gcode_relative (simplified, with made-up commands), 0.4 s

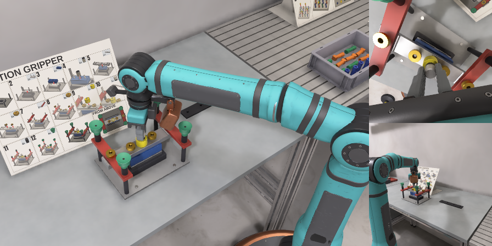R 543 265 134, 0 0 -100, 70 -72 0, 21. Base. Camera -172 697 1031, 54 -45 -72, -60 -80 4

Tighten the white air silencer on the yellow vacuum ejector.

G91 G1 X0.0 Y0.0 Z0.0 A0.0 B0.0 C0.0 S12.7
